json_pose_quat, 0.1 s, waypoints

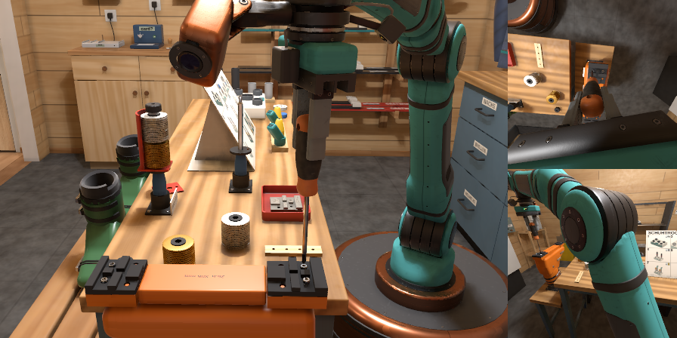R 831 -179 1117, 0 -1 -100, 77 63 -1, 31. Camera 1338 -55 1292, -87 -33 -37, -36 93 1
{"arm": {"position": [0.831, -0.179, 1.117], "rotation": [0.003, 0.428, 0.904, -0.005], "gripper": 0.031}}

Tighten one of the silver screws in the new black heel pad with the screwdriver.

{"arm": {"position": [0.832, -0.178, 1.117], "rotation": [0.008, 0.047, 0.999, 0.001], "gripper": 0.021}}
